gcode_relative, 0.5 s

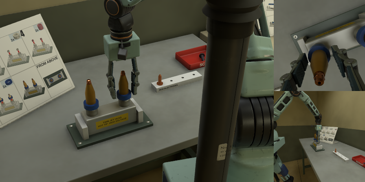R 489 182 132, -1 1 -100, -12 99 1, 56. Base. Camera -476 335 775, 82 -17 -55, -21 -98 -2

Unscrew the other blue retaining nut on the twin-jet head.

G91 G1 X-0.3 Y0.2 Z0.1 A-0.8 B-0.3 C-62.8 S55.6
